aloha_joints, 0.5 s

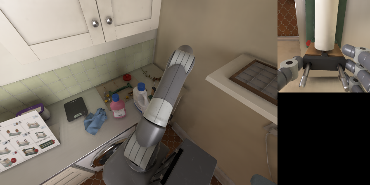R joints 80 54 8 63 -29 75 -75, 236 -686 168, 0 -1 -100, 95 -31 0, 75, tips 0 -50 176, 30 42 178, 0 49 179, -30 42 178. Torso joints 905. Base. Head -49 49. Camera -9 98 861, 43 -49 -76, -75 -66 0
[1.393, 0.934, 0.141, 1.092, -0.498, 1.309, -1.304, 0.50, 0.000, -0.050, 0.176, 0.030, 0.042, 0.178, 0.000, 0.049, 0.179, -0.030, 0.042, 0.178, 0.905, 0.000, 0.000, 0.000, -0.849, 0.860]

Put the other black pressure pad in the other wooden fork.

[1.392, 0.940, 0.141, 1.102, -0.493, 1.287, -1.292, 0.52, 0.000, -0.052, 0.176, 0.030, 0.044, 0.178, 0.000, 0.052, 0.179, -0.030, 0.044, 0.178, 0.905, 0.000, 0.000, 0.000, -0.847, 0.861]
